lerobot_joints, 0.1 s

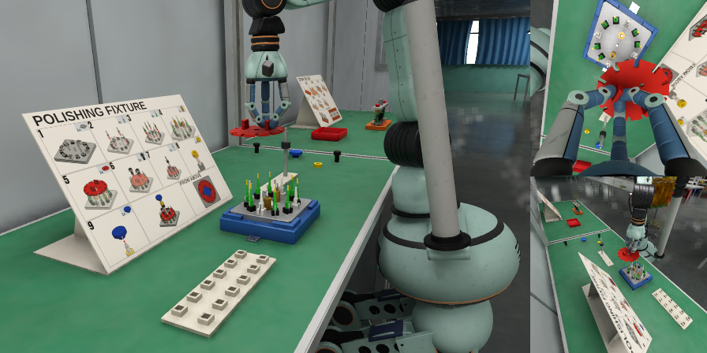R joints -46 -8 103 -8 77 52, 271 243 218, -2 0 -100, 100 -7 -2, 3, tips 0 -12 146, 4 6 145, -7 6 145. Torso joints 102. Base. Camera -66 1028 347, 38 -88 -29, -92 -40 0
{"j1.pos": -46.5, "j2.pos": -7.6, "j3.pos": 102.9, "j4.pos": -8.3, "j5.pos": 77.3, "j6.pos": 51.8, "grip.pos": 2, "thumb_x.pos": 0.0, "thumb_y.pos": -12.3, "thumb_z.pos": 146.5, "index_x.pos": 4.3, "index_y.pos": 6.2, "index_z.pos": 144.6, "middle_x.pos": -6.7, "middle_y.pos": 6.1, "middle_z.pos": 144.7, "t1.pos": 101.9, "forward.pos": 0.0, "left.pos": 0.0, "turn_left.pos": 0.0}

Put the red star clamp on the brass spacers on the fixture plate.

{"j1.pos": -54.4, "j2.pos": -7.5, "j3.pos": 105.0, "j4.pos": -9.4, "j5.pos": 76.4, "j6.pos": 58.5, "grip.pos": 1, "thumb_x.pos": 0.0, "thumb_y.pos": 4.7, "thumb_z.pos": 136.8, "index_x.pos": -9.7, "index_y.pos": -6.7, "index_z.pos": 132.6, "middle_x.pos": 8.2, "middle_y.pos": -4.9, "middle_z.pos": 133.7, "t1.pos": 102.0, "forward.pos": -0.1, "left.pos": 0.2, "turn_left.pos": 0.0}
